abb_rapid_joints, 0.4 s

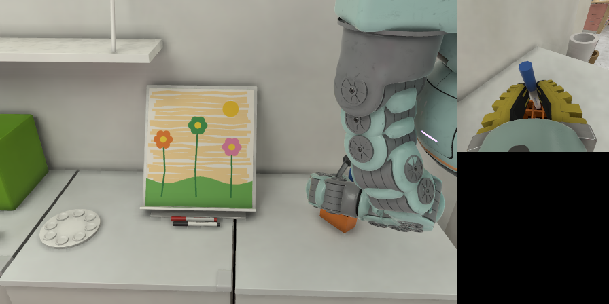R joints 54 -9 25 30 -21 -32 -78, 141 -319 144, -62 -67 -41, -73 68 -1, 13. Torso joints 982. Camera 461 531 723, 2 -87 -49, -100 -3 0
MoveAbsJ [54.1,-9.2,25.5,29.9,-20.7,-32.3,-78.0], vmax, fine, tool0;
g_MoveTo 12.9;
Set_torso [981.8];

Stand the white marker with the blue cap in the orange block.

MoveAbsJ [50.2,-9.2,24.0,28.7,-22.5,-31.9,-75.9], vmax, fine, tool0;
g_MoveTo 10.6;
